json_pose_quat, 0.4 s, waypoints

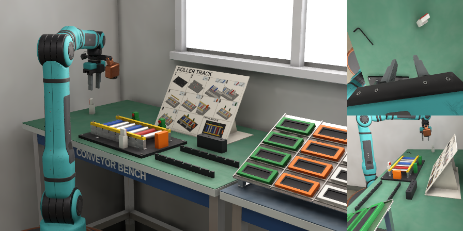R 395 492 983, -4 6 -100, 86 50 0, 43. Base. Camera -496 -1936 1508, 46 85 -25, 88 -48 -1
{"arm": {"position": [0.395, 0.492, 0.983], "rotation": [0.030, -0.498, -0.866, -0.016], "gripper": 0.043}, "base": [0.000, 0.000, 0.000]}

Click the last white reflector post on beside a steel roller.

{"arm": {"position": [0.424, 0.614, 0.929], "rotation": [0.000, -0.335, -0.942, 0.000]}}
